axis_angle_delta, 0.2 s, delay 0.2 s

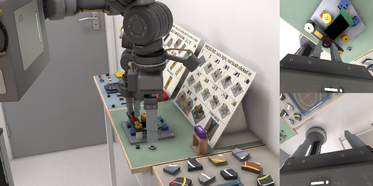R 487 -385 342, 0 0 -100, 0 -100 0, 110. L 412 189 87, 0 0 -100, 71 -70 0, 27. Base. Camera 495 -1078 699, -4 92 -39, 100 2 -5

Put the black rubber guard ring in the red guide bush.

right position: 0.0 0.0 0.0; rotation: 0.17 -0.97 0.18 0.1
left position: -0.2 -0.1 -0.7; gripper: 0.0
base: 0.0 0.0 0.0
